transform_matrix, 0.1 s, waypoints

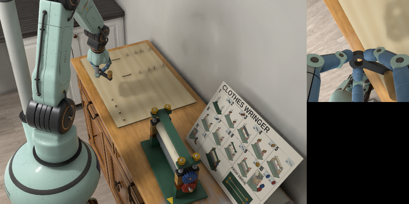R 261 356 170, 3 29 -96, 50 -83 -23, 21, tips 0 -17 145, 16 9 145, -18 10 145. Base. Camera -54 -826 1061, 33 67 -67, 90 -44 1
matrix: 0.866 0.499 0.034 0.261 0.469 -0.834 0.289 0.356 0.173 -0.234 -0.957 0.170; gripper: 0.021; thumb: 0.000 -0.017 0.145; index: 0.016 0.009 0.145; middle: -0.018 0.010 0.145
base: 0.000 0.000 0.000

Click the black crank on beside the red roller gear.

matrix: 0.885 0.465 0.034 0.258 0.432 -0.845 0.315 0.324 0.176 -0.264 -0.948 0.186; gripper: 0.007; thumb: 0.000 0.007 0.129; index: -0.016 -0.007 0.121; middle: 0.015 -0.010 0.119
